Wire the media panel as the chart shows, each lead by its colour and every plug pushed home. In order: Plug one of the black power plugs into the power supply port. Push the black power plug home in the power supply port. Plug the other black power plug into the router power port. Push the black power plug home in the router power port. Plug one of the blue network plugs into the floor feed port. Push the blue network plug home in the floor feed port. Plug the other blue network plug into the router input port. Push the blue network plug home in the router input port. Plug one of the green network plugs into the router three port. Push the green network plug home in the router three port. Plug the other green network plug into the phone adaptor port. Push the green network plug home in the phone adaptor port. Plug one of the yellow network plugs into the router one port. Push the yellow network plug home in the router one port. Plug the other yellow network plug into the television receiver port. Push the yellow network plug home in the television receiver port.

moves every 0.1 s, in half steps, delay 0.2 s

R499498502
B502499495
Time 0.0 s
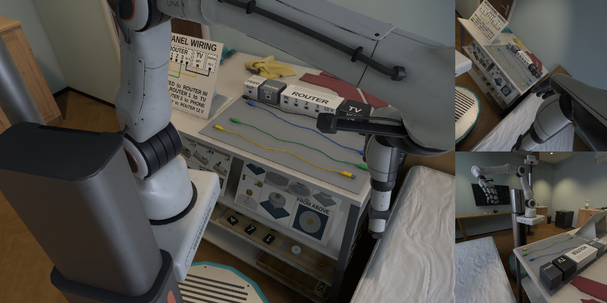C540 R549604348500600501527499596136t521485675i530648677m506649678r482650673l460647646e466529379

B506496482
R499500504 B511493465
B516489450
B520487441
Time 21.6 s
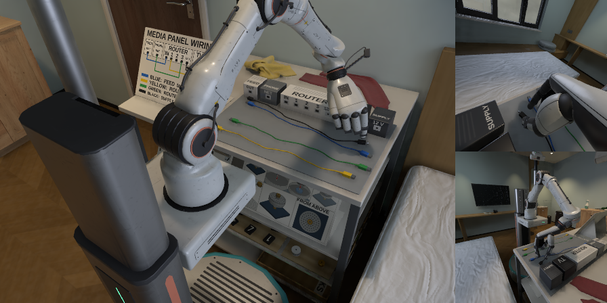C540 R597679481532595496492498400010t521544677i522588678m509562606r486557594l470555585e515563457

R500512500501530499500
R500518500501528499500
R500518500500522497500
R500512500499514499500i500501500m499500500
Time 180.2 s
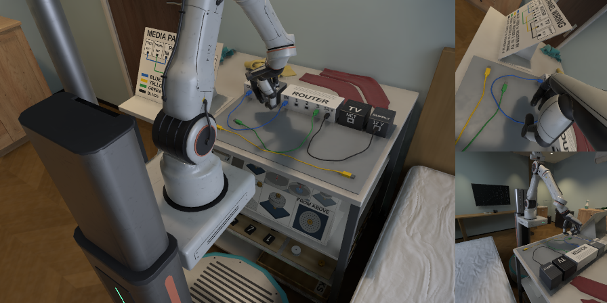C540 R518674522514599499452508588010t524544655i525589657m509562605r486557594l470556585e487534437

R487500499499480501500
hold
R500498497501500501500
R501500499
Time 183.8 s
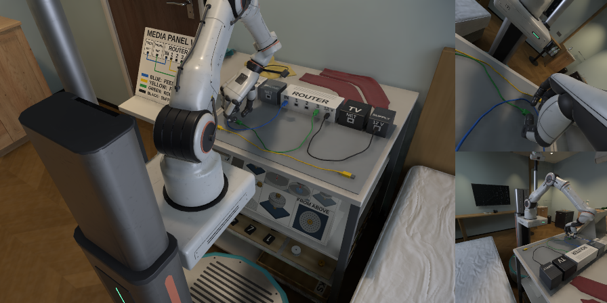C540 R494688522487599506425494434010t524544655i525589657m509562605r486557594l470556585e492561470

R499508499
R499518499500502500500
R500522500
R501520499501502499500
R501518499
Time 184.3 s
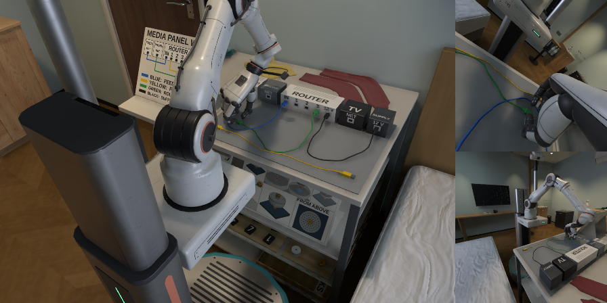C540 R494692522487599506425494435010t524544655i525589657m509562605r486557594l470556585e493563472

R501518496
hold
R500506497
hold
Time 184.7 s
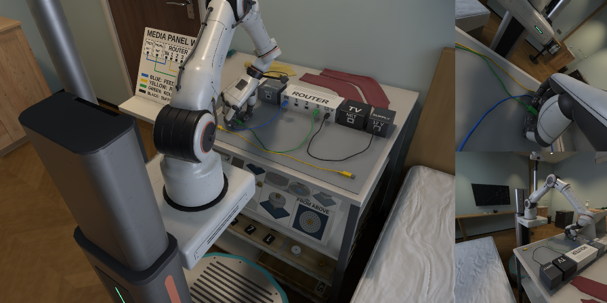C540 R494694522488599507424495435009t524545654i525589656m509562605r486557594l470556585e493564472

hold
R498504496501506501500t500503501i500496501
R498504493501512501500
R500504494i500496501
Rt500503500i500496500
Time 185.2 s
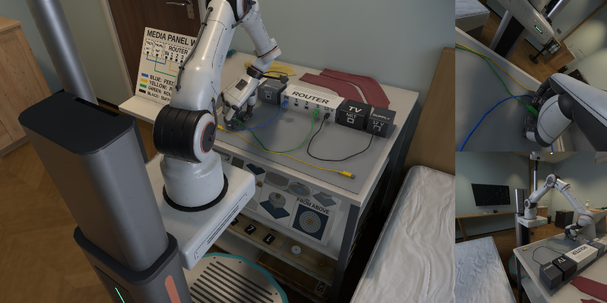C540 R494694522488599507421495438006t524547654i525586656m509562605r486557594l470556585e493563472

R500504497i501496500
Rt500503500i500496501
Rt501498500i500501500
Rt501500500i500499500m500500498r500500499l500500498
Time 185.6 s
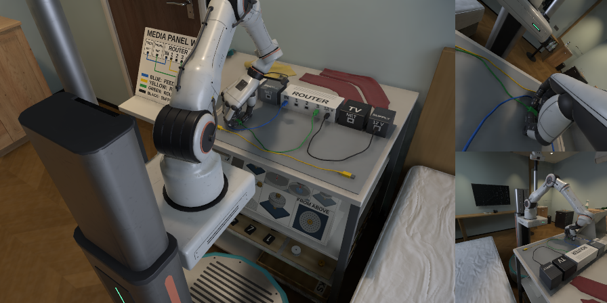C540 R494694522488599507421495439001t524550654i526583656m509562605r486557594l470556585e494563472

Rt501502499i500498499m500499495r500500496l500500496
Ri500498500r500500496l501500496
Ri500498500m500500495r500500496l501501496
Rt500503500m500500495r500500496l501501496
